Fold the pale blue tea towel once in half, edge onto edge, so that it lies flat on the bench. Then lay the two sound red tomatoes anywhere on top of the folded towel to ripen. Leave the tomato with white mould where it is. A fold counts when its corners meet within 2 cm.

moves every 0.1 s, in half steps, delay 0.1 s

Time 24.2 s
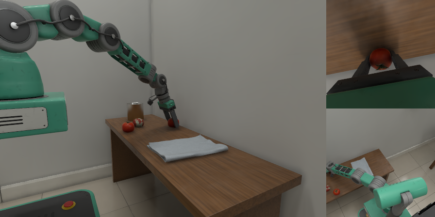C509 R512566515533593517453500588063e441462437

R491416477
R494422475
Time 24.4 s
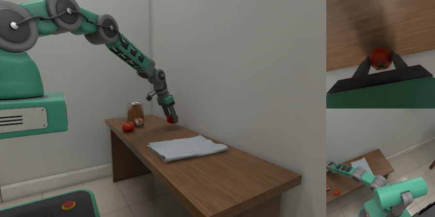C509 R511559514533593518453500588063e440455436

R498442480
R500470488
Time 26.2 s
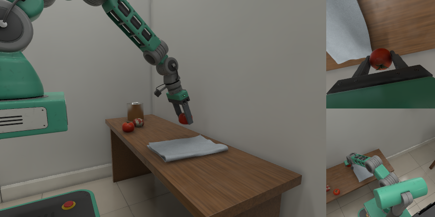C509 R525551465533593518453500588063e446427412

R535514392
R532530402
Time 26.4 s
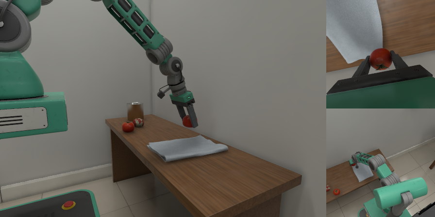C509 R529552453533593518453500588063e448426406

R524548418
R518558442
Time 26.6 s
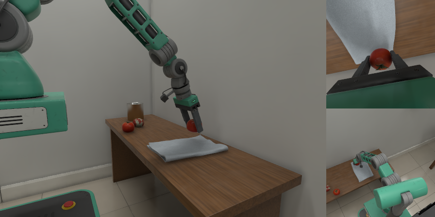C509 R532555444533593518453500588063e450426402

R510554469
R504544486
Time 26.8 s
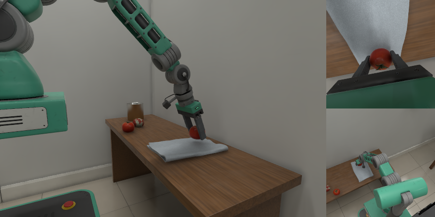C509 R533561439533593517453500588063e453429400

R501524498
R500510500
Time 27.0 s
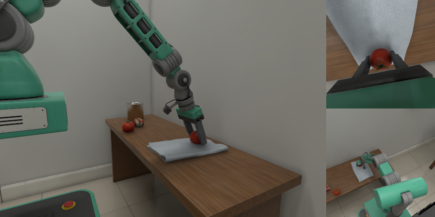C509 R534565438533593517453500588063e455432400

hold
hold
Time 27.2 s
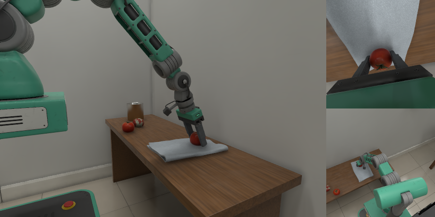C509 R534566438533593517453500588063e456433400

R498500499500500500514
hold
hold
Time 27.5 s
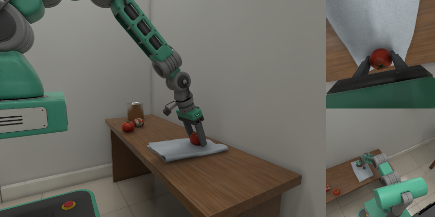C509 R534566438533593517453500588063e456433400

R500500500
hold
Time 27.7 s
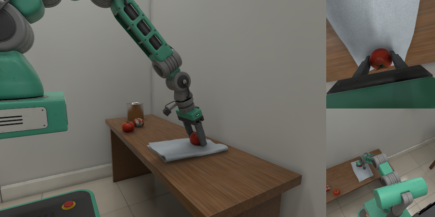C509 R533566438533593517453500588067e456433400

hold
hold
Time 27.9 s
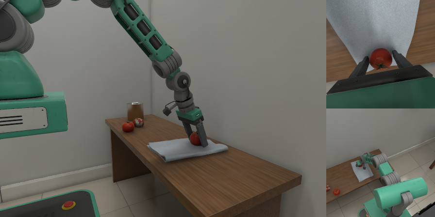C509 R534566438533593517453500588077e456433400

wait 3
R498480499500500500503
R495458497500500500507
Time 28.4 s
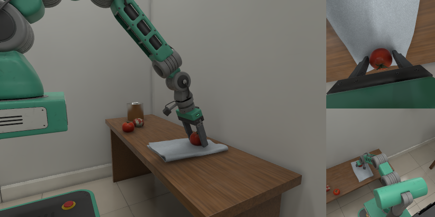C509 R533566438533593517453500588077e456433400

R490428496
R482414498500500500509
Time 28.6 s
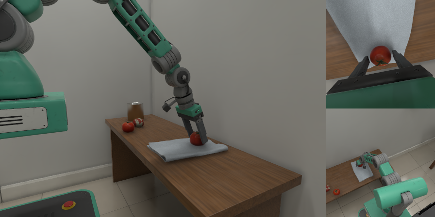C509 R533561438533593517453500588079e454430399

R459422519498500503500
R432448540496500510500
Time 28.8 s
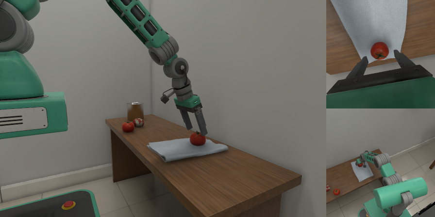C509 R531551438534593517453500588086e450424397

R413478558494500513500
R405494568494500513500
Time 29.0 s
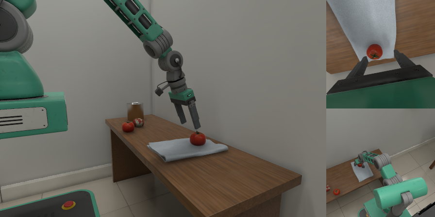C509 R523547442530594516453500588086e446419398

R400506572492500512500
R398508570492500512500
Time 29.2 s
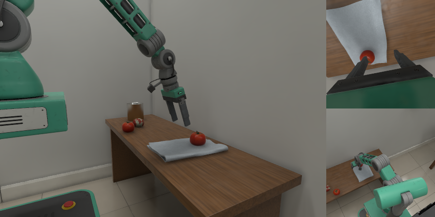C509 R514547449527595514453500589086e442417401

R399504573494500513500
R402504573493500515500
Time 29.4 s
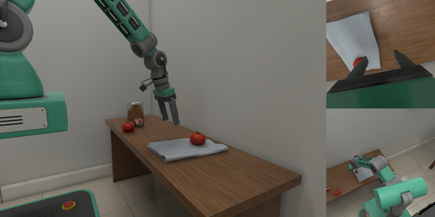C509 R504548456523597512454501589086e438417405

R400504572493500515500
R400506572494500513500
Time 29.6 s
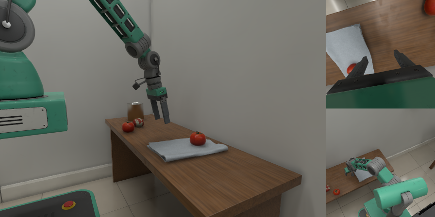C509 R494548463519598509454501589086e435417409

R400504572494500513500
R403506571494498513500
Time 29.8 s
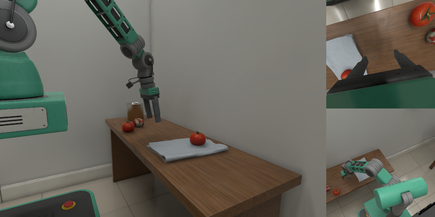C509 R484549470515599507454501589086e432417413

R402504573496498514500
R400504572496500514500
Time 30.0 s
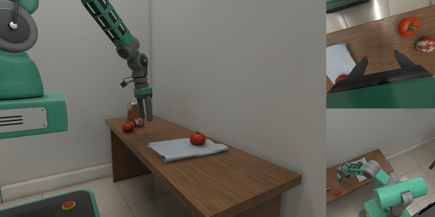C509 R474549477511599505453501588086e429418416

R403504571494500513500
R409504565494500513500
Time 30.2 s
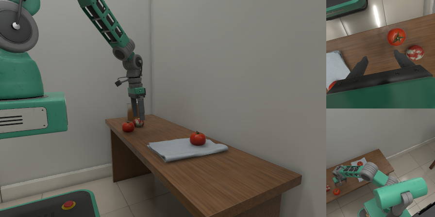C509 R464550484506600503454500589086e426420420

R426504553496500510500
R449502536497500508500
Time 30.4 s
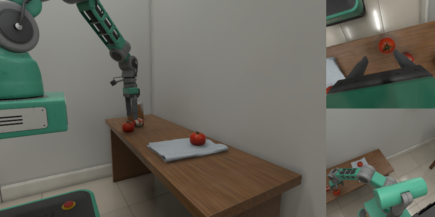C509 R455550490503600501454501589086e424422424

R474502519
R490500508
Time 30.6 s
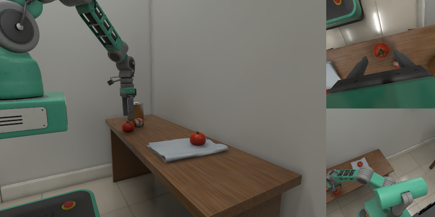C509 R451550493501600499454501589086e422423427

hold
hold
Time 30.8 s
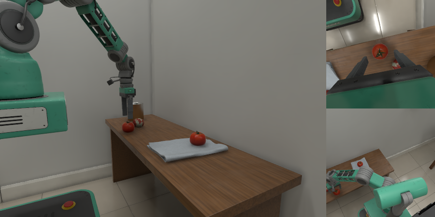C509 R450550494500600499454501589086e422424427

hold
R501514498
R501530498500500500497
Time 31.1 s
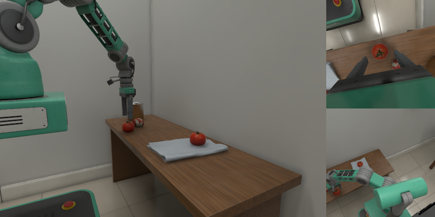C509 R450550494500600500454500589086e422424427

R502550497
R502558497
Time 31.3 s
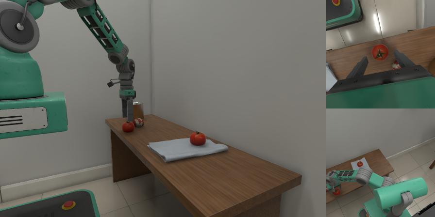C509 R450554494500600499454500589086e422425428

R502558497500500500495
R501550498503500499493
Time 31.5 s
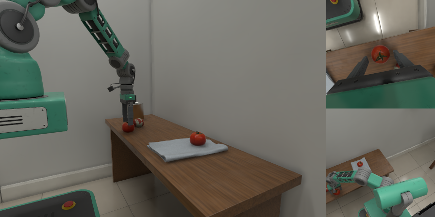C509 R451560493500600499454501589079e423429430

R500540500503500499500
R500532500
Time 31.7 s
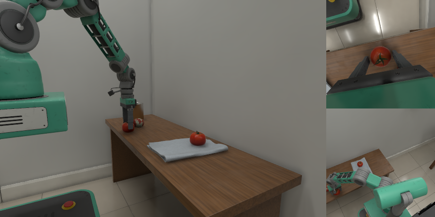C509 R451565493500600500454500589076e424432431

R501520503
R500508500
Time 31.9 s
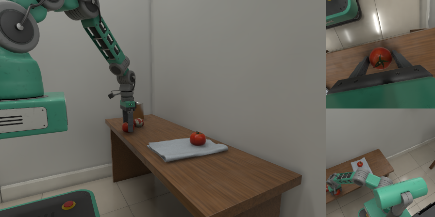C509 R451568493500600500454500589076e425434432

hold
R500498500500500500485
hold
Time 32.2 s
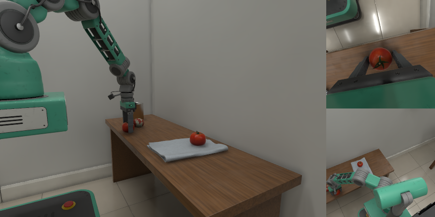C509 R451568493500600500454500589076e425434433

R500500500
hold
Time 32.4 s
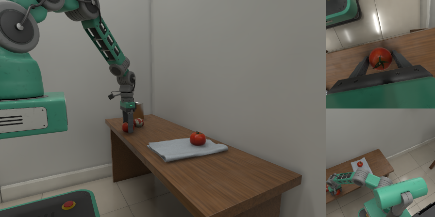C509 R451568493500600500454500589074e425434433

hold
hold
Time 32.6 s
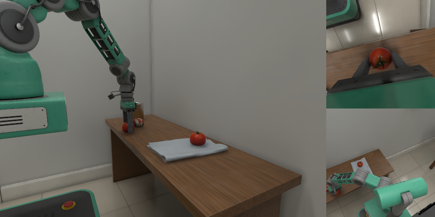C509 R451568493500600500454500589063e425434433

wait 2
R500482500
R501462498
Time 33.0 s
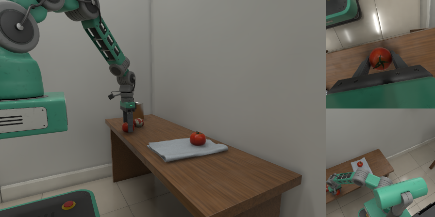C509 R451568493500600500454500589063e425434433

R506434494
R510422488
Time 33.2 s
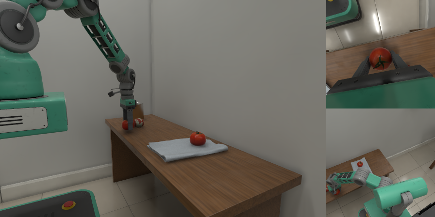C509 R451564493500600500453500589063e424432432

R513426487
R512446489
